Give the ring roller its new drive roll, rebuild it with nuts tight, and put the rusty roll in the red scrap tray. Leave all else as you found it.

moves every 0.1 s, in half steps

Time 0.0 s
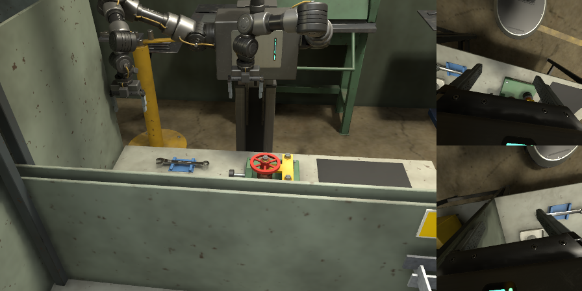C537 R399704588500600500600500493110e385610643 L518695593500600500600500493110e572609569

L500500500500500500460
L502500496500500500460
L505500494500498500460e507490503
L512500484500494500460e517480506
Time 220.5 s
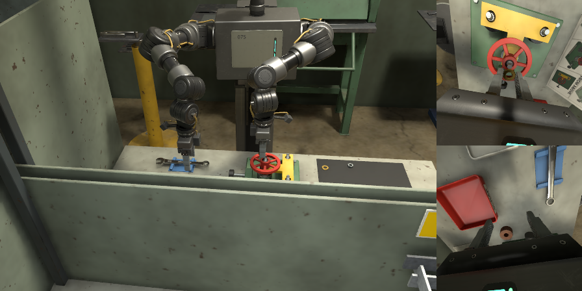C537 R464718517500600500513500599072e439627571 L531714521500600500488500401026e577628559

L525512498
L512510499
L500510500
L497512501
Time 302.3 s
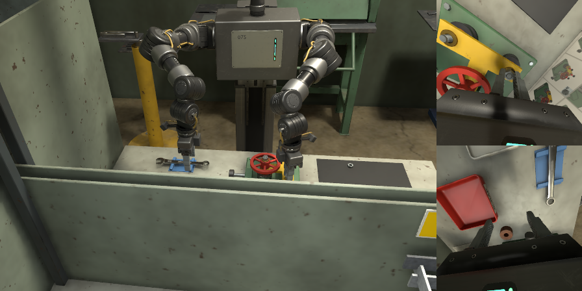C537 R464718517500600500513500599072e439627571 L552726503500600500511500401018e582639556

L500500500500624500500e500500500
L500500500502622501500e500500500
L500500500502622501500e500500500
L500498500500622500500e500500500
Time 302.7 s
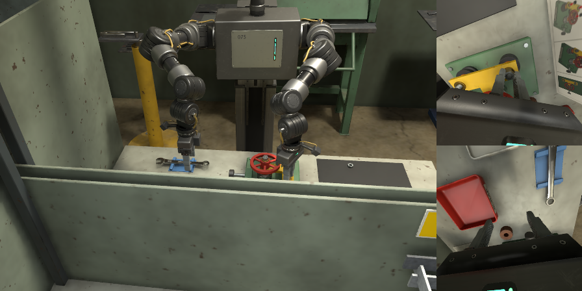C537 R464718517500600500513500599072e439627571 L551727503500600500431500428018e582639556

L500498500500622500500e500502500
L500498500500622500500e500500500
L500498500500624500500e500500500
L500500500500622500500e500500500
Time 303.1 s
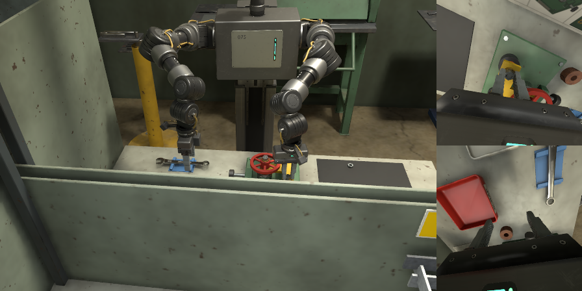C537 R464718517500600500513500599072e439627571 L551727503500600500400500506018e582639556

L500500500500624500500e500500500
L502500501500624500500e500500500
L502500501502624501500e500500500
L502500501502622501500e500500500
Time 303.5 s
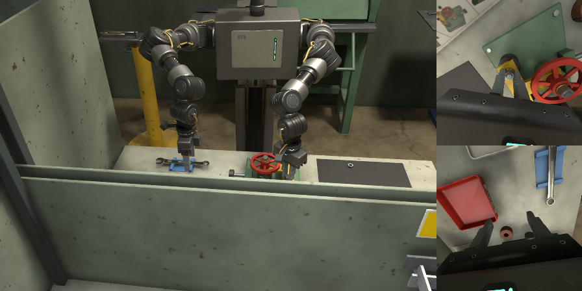C537 R464718517500600500513500599072e439627571 L551727503500600500441500580018e582639556

L502500501500624500500e500498500
L502500501500622500500e500500500
L500498500500622500500
L501498498500614500514
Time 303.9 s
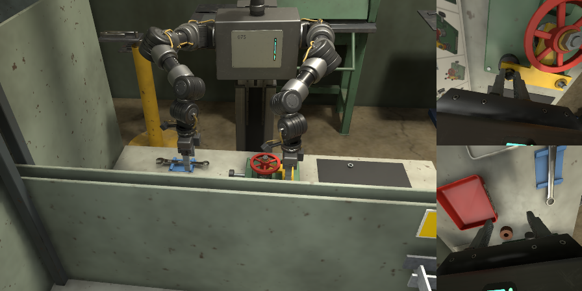C537 R464718517500600500513500599072e439627571 L551727503500600500524500597018e582638556

L501498498500574500513
L500498500500530500500
L499500502
L500500500500496500500
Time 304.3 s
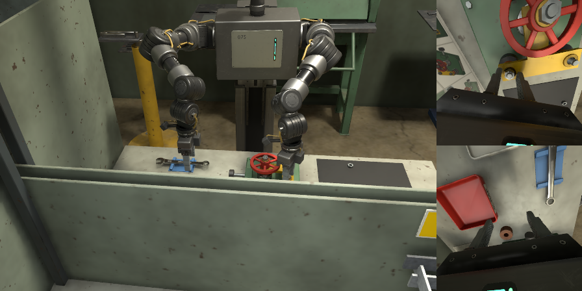C537 R464718517500600500513500599072e439627571 L551727503500600500555500584031e581636557

L502500501500482500500
L501500503500462500500
L502500501500424500500e504522495
L501500498500394500500
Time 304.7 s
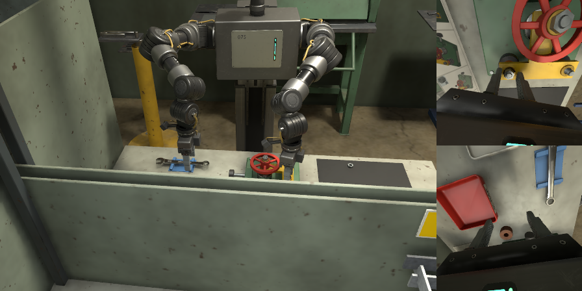C537 R464718517500600500513500599072e439627571 L551726503500600500529500596031e582638556

L502500501500376500500
L502500501500374500500
L501500503500374500500e501516498
L499500502500374500500
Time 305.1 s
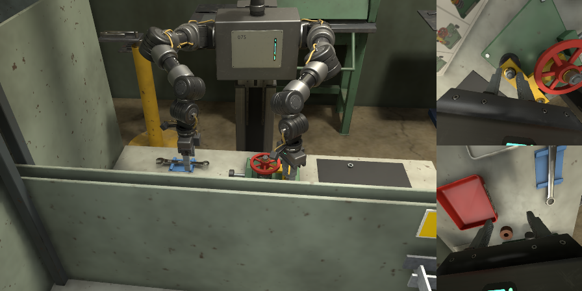C537 R464718517500600500513500599072e439627571 L552727503500600500445500583031e583643555

L500500500501374498500e496506498
L498500499500376500500e495496502
L498498499500374500500e497496501
L500500500500372500500e500500500
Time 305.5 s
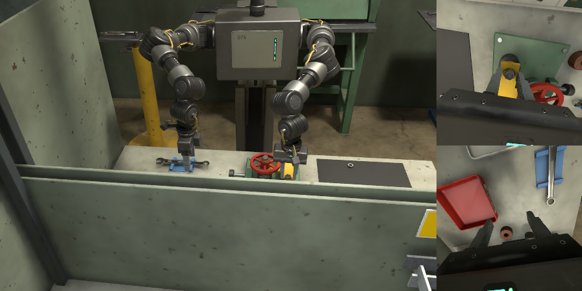C537 R464718517500600500513500599072e439628571 L551727503500600500400500509031e582643555

L502500501500374500500e502496501
L499500502500376500500e499496502
L500498500500374500500e497502501
L500498500500374500500e497498501
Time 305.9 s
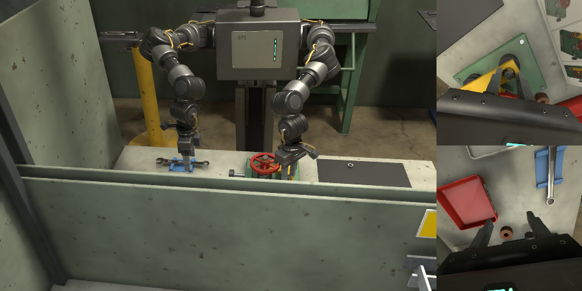C537 R464718517500600500513500599072e439627571 L551726503500600500430500428031e582643555

L499500502501374498500e496498500
L499500502501376498500e496500500
L500500500500374500500e500500500
L502500501500372500500e503504499
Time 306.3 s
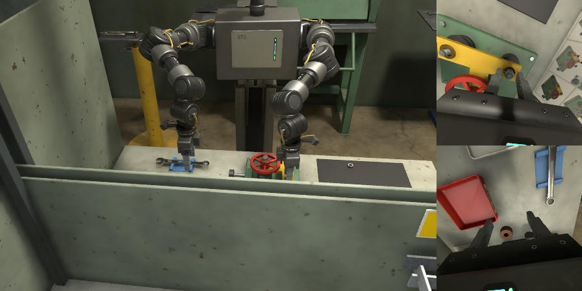C537 R464718517500600500513500599072e439627571 L551727503500600500511500401031e581643555

L502498501500372500500e503504499
L500500500500374500500e500500500
L500500500500378500500e500502500
L500498500500388500500e500502500
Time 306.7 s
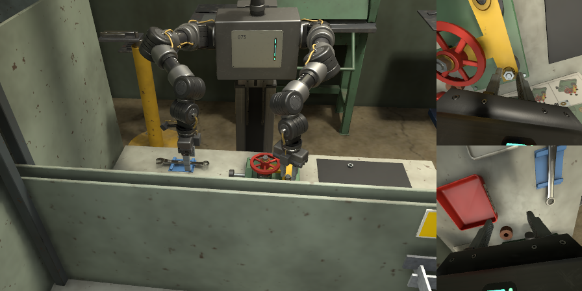C537 R464718517500600500513500599072e439627571 L551726503500600500584500446031e582643555

L500500500500408500500
L502500501500432500469e502496501
L499500502500464500500
L502500501500486500500
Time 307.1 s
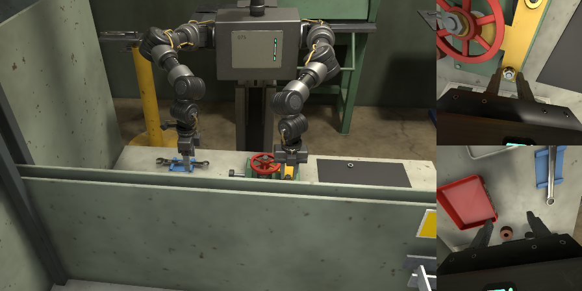C537 R464718517500600500513500599072e439628571 L552727503500600500600500494025e582643555

hold
hold
hold
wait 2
L500500500500546500500
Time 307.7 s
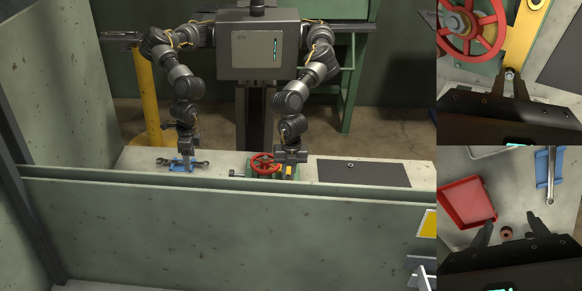C537 R464718518500600500513500599072e439627571 L551727503500600500600500495018e582643555

L500500500500594500500
L500500500500616500500
L500500500500616500500
L500500500500618500500e499486502
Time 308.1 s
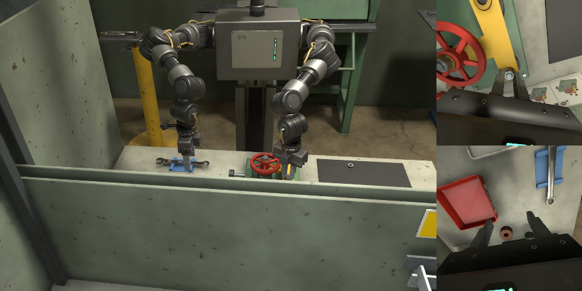C537 R464718517500600500513500599072e439628571 L551727503500600500572500430018e582640556

L500500500500618500500e497494501
L500500500500618500500e500500500
L502500501500616500500e500500500
L502500501500616500500e503502499
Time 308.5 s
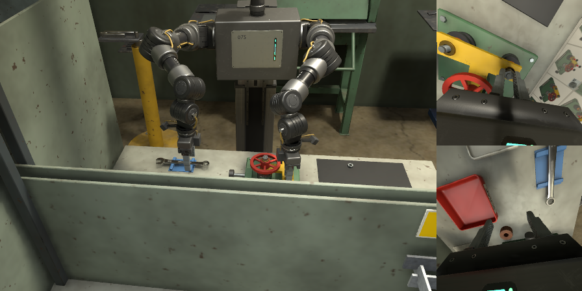C537 R464718517500600500513500599072e439627571 L551727503500600500496500400018e582639556

L502500501500618500500
L502500501500618500500e500500500
L502498501500616500500e503502499
L502498501500616500500e503502499
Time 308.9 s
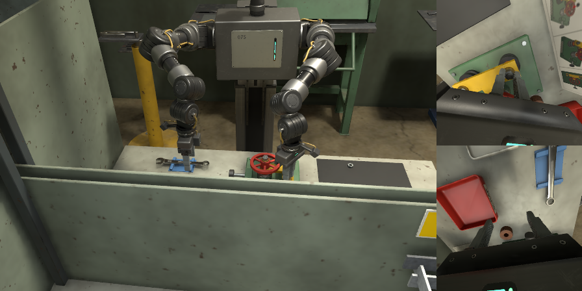C537 R464718517500600500513500599072e439627571 L551727503500600500424500435018e582639556

L502500501500618500500e500500500
L502498501500616500500e500500500
L502498501500616500500
L502498501502618501500e500500500
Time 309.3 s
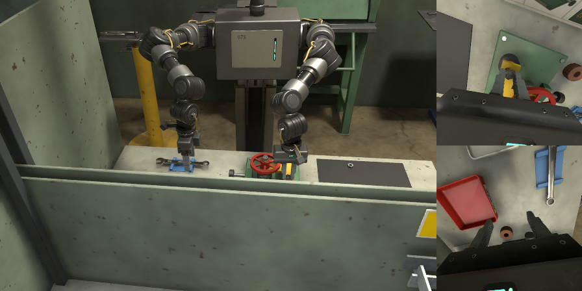C537 R464718517500600500513500599072e439627571 L551727503500600500401500513018e582638556

L503498499500620500500e496504500
L503498499500620500500e503504499
L502500501500618500500e500500500
L502500501500616500500e500500500
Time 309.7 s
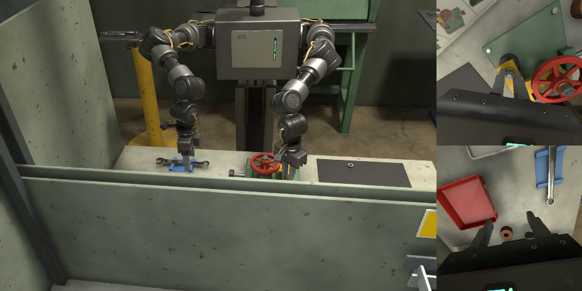C537 R464718517500600500513500599072e439627571 L551727503500600500443500582018e582639556

L503500499500612500500e500500500
L503500499500572500500
L503500499500530500500
hold
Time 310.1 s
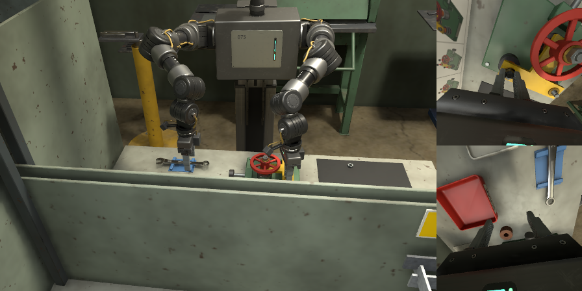C537 R464718518500600500513500599072e439627571 L551727503500600500491500600018e582639556

hold
L503500499500502500515
hold
hold
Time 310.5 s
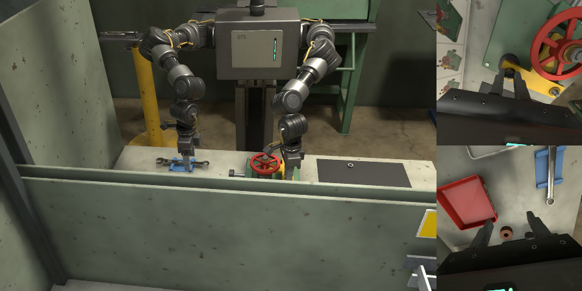C537 R464718517500600500513500599072e439627571 L552727503500600500492500600028e582639556

hold
L497498501
L497494501
L499486502
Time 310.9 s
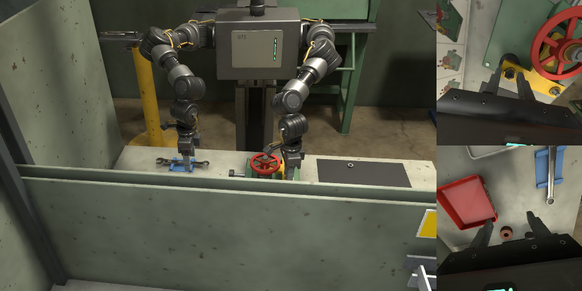C537 R464718517500600500513500599072e439627571 L551726503500600500493500600033e582638556

L501472503500496500500
L505460504500488500500
L528454515500466500500
L556456531500442500500
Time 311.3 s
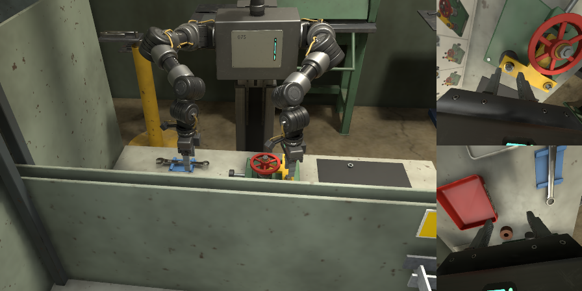C537 R464718517500600500513500599072e439627571 L553719504500600500482500598033e586633556

L586472547500426500500
L606488556500422500500e639474509
L613498561502418501500e643482520
L609500564502414501500e632486528
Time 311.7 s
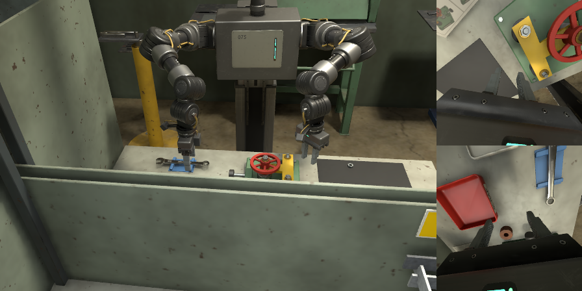C537 R464718517500600500513500599072e439627571 L573716515500600499433500575033e613628558

L608498568503410499500e626490537
L609498570503408499500e623494544
L610498567500408500500e618498550
L613506561500408500500e608496557
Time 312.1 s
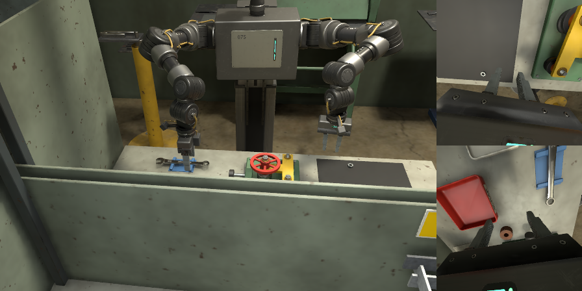C537 R464718517500600500513500599072e439627571 L595715528500600499402500519033e639627567

L608522557502410501500e597510556
L598544554503412499500e587532549
L580572546503416499500e571552537
L563592540501418498500e555560528
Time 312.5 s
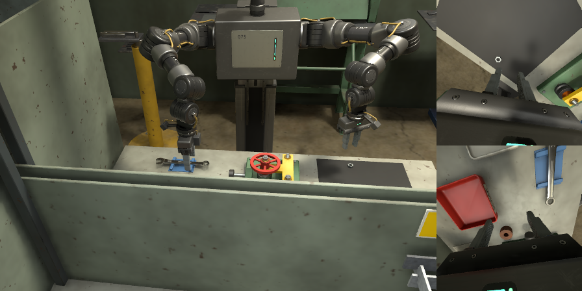C537 R464718518500600500513500599072e439627571 L615723539500600500409500458033e657632577

L542598528500420500500e535572514
L525588514500426500500e522566506
L511566505500446500500
L501544503500470500500
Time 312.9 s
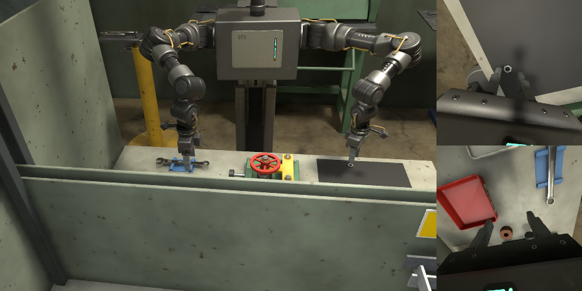C537 R464718517500600500513500599072e439627571 L622742543500600500440500420033e662645579

L497520501500488500500
hold
hold
hold
hold
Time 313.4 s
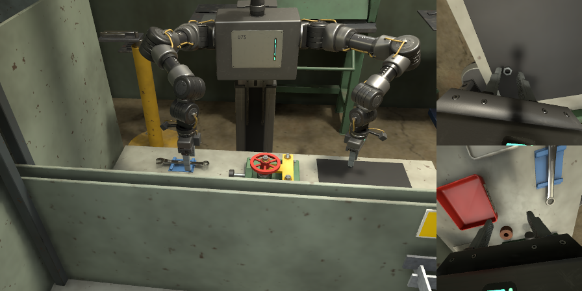C537 R464718517500600500513500599072e439627571 L622744543500600500445500417033e662647578

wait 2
L497510505
L498520510
L498526508
L500522504
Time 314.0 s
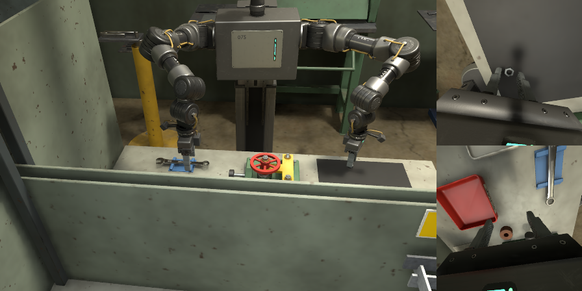C537 R464718517500600500513500599072e439627571 L621748545500600500445500417033e662649578

L499516502
L499510502
L497506501
L499506502
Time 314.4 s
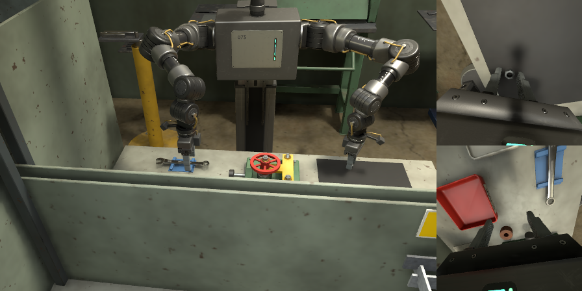C537 R464718517500600500513500599072e439627571 L621750545500600500445500417033e662650578

L500504500
hold
hold
L499500502498500499467
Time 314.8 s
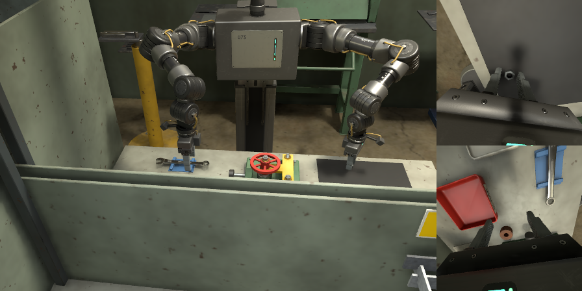C537 R464718517500600500513500599072e439627571 L621751545500600500445500417033e662651578

hold
hold
hold
hold
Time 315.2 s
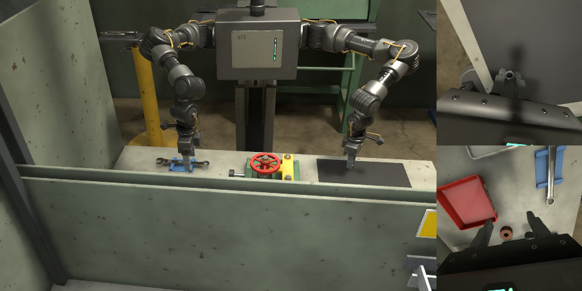C537 R464718517500600500513500599072e439627571 L621751545500600500445500417018e662651578

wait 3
L500494500
L500486500500498500500
L498468499500490500500
L496448500500480500500
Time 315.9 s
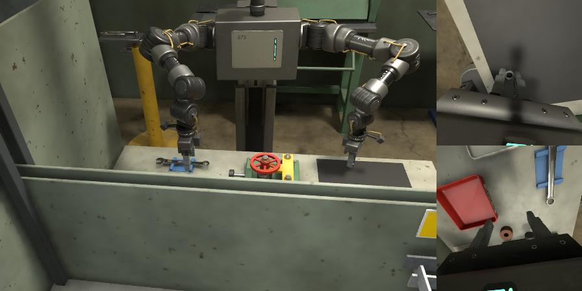C537 R464718517500600500513500599072e439627571 L621748545500600500447500415018e662649578

L486420498502464501500
L471400495502450501500e486446496
L443398489500442500500e463426481
L416412485501438498500e437424464
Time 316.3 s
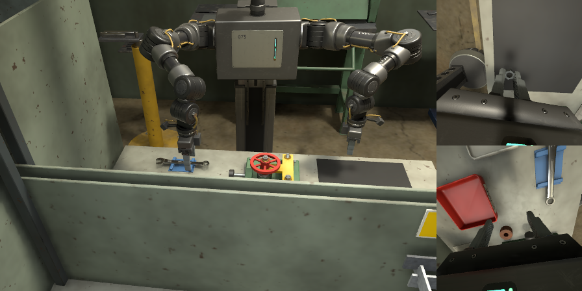C537 R464718518500600500513500599072e439627571 L615730544500600499476499403018e660638578

L390436480503436499500e411432450
L376458478502434501500e400454445
L370478475500432500500e392476443
L370492475500432500500e391500445
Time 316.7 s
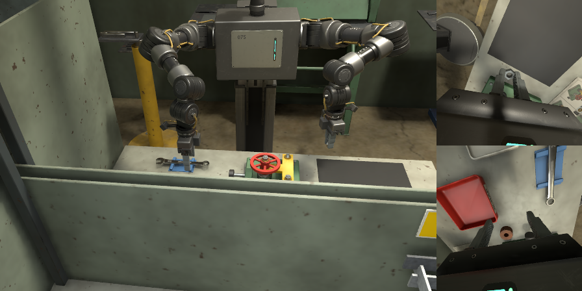C537 R464718517500600500513500599072e439627571 L591720539501600500522500403018e640628567

L367500473500434500500e380506449
L365500473499436502500e378502459
L375498475499440502500e383492472
L396494478499444502500e400496482
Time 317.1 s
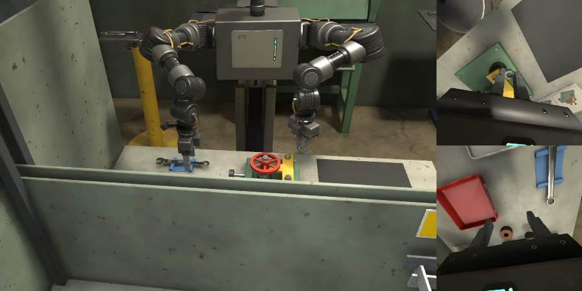C537 R464718517500600500513500599072e439627571 L564720534501600501563500422018e615628558

L429496487497460501500
L455500492499476502500
L479500497500490500500
L494500499500496500500
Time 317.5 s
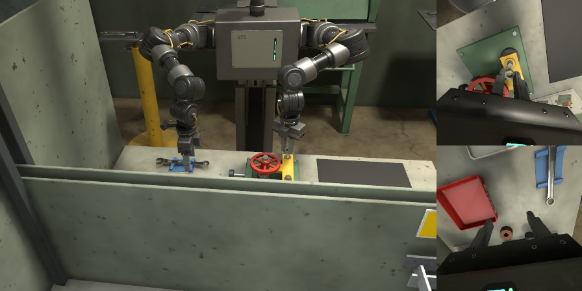C537 R464718517500600500513500599072e439627571 L553719532500600500577500437018e605629557

hold
hold
hold
L509510509
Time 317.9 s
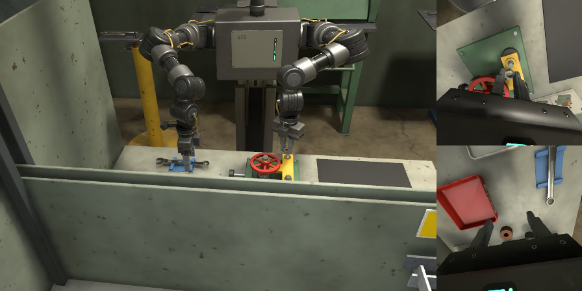C537 R464718517500600500513500599072e439627571 L553719532500600500578500437018e605629557

L514518517
L511518514
L504512506
L500508500
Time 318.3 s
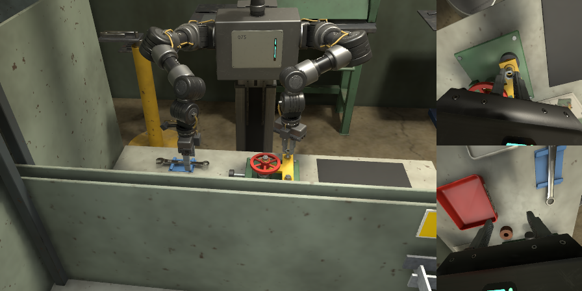C537 R464718517500600500513500599072e439627571 L555723534500600500578500437018e607631556

L497508501
L500508500
L502508501
L502510501
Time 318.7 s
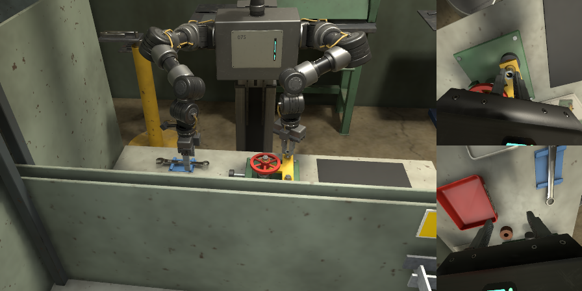C537 R464718518500600500513500599072e439627571 L555724534500600500578500437018e607632556

L502512501
hold
hold
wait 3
L500514500
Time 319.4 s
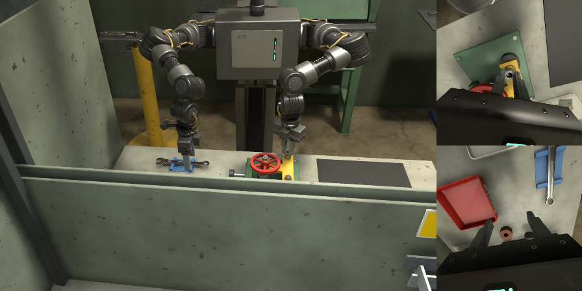C537 R464718518500600500513500599072e439627571 L555724534500600499578499437018e607632556

hold
L503514499
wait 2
L504514502
L502514501
